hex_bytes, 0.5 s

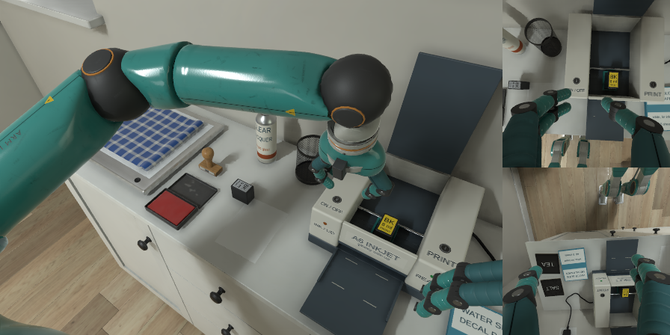R 229 349 108, 0 100 0, -81 0 58, 126, tips 0 -75 146, 12 74 147, -12 74 147. L 141 408 366, 19 94 29, 82 2 -58, 44, tips 0 31 145, 12 -30 146, -12 -30 147. Camera 1422, -4 70 71, 100 5 0

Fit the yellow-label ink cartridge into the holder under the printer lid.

8008018008008008000008008008008008008008008008006934DC73A7E08047F8A68800800800800800800800800800
